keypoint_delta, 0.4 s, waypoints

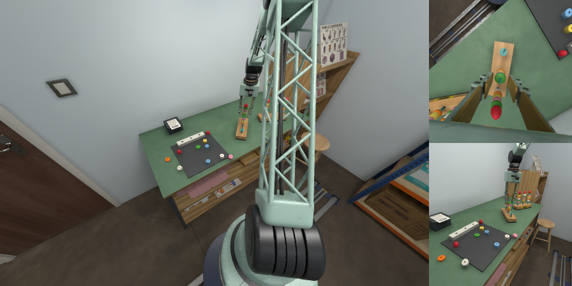R 228 629 907, 0 100 0, -98 0 22, 46. Camera 785, 0 72 69, 100 0 0

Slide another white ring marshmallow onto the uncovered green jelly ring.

R494425493
